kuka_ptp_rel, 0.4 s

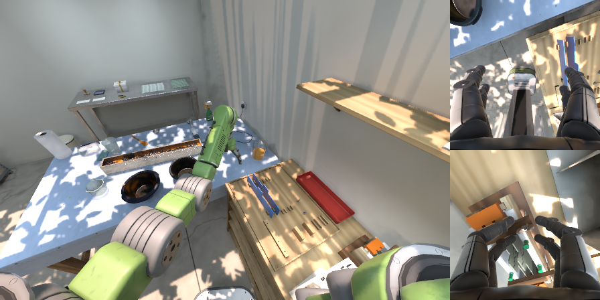R joints 99 0 63 41 133 130 -54, 10 -667 157, -1 0 -100, 4 100 0, 33, tips 19 -25 147, 18 25 147, -18 25 147, -18 -25 146. L joints -23 65 -12 62 113 156 -134, 635 -38 291, 0 0 -100, 0 -100 0, 126, tips 18 74 147, 18 -74 147, -18 -74 147, -18 74 147. Torso joints 848. Base. Camera 116 -8 850, 73 -4 -68, -6 -100 0

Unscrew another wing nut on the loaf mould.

R: PTP_REL {A1 -0.03, A2 2.49, A3 -7.37, A4 7.34, A5 -3.23, A6 4.76, A7 42.79}
R: GRIP(33.3)
